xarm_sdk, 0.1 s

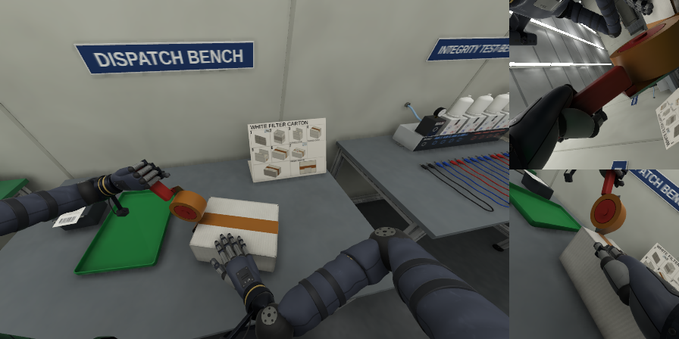R 309 98 831, 31 24 -92, 72 57 40, 30, tips 55 104 74, 27 144 97, 4 154 101, -18 145 98, -40 123 85. L 504 336 1067, 84 -54 8, 53 79 -29, 0, tips 36 -60 104, 20 -34 72, 6 -33 71, -9 -30 67, -20 -30 65. Base. Head 7 41. Camera 132 11 1411, 75 9 -66, 12 -99 0
right.set_servo_cartesian([308.5, 98.0, 830.9, 156.7, 0.2, 128.7])
right.set_gripper_position(264)
right.move_thumb(55.1, 103.9, 74.1)
right.move_index(26.6, 143.6, 96.6)
right.move_middle(4.2, 153.7, 101.4)
right.move_ring(-17.8, 145.0, 97.6)
right.move_little(-40.0, 123.0, 85.2)
left.set_servo_cartesian([503.6, 336.1, 1067.4, -75.1, 72.3, -108.5])
left.set_gripper_position(0)
left.move_thumb(35.9, -60.0, 104.3)
left.move_index(19.6, -33.9, 72.4)
left.move_middle(5.7, -33.2, 70.8)
left.move_ring(-8.7, -30.1, 67.0)
left.move_little(-19.8, -29.7, 64.7)
base.move(0.0, 0.0, 0.0)
head.move(6.9, 41.2)

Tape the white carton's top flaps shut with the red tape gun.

right.set_servo_cartesian([307.0, 95.3, 820.4, 160.1, 0.2, 128.7])
right.set_gripper_position(130)
right.move_thumb(55.2, 103.8, 74.2)
right.move_index(26.7, 138.6, 101.9)
right.move_middle(5.2, 140.8, 114.4)
right.move_ring(-16.8, 139.0, 103.6)
right.move_little(-39.9, 123.2, 85.1)
left.set_servo_cartesian([504.0, 316.0, 1075.6, -81.1, 75.4, -114.7])
left.move_thumb(34.4, -62.8, 102.6)
left.move_index(19.7, -44.3, 52.8)
left.move_middle(5.3, -42.8, 56.5)
left.move_ring(-11.7, -42.0, 49.1)
left.move_little(-23.7, -40.5, 45.9)
base.move(-0.1, 0.0, 0.0)
